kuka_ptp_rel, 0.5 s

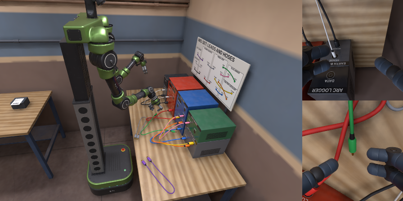R joints -41 11 76 -39 -72 -93, 496 59 94, 8 12 -99, -82 58 0, 37, tips 0 -27 132, 12 26 133, -12 26 133. L joints 35 5 118 -14 -81 -133, 481 494 309, 34 -7 -94, 20 98 0, 60, tips 0 39 137, 12 -38 138, -12 -38 138. Torso joints 772. Base. Camera 145 -1143 1061, 20 80 -56, 98 -21 4

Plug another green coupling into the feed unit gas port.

R: GRIP(126.1)
R: SET_thumb({thumb_x 0.0, thumb_y -36.9, thumb_z 8.7})
R: SET_index({index_x 0.0, index_y 40.4, index_z 7.9})
R: SET_middle({middle_x 0.0, middle_y 40.4, middle_z 8.0})
L: GRIP(59.9)
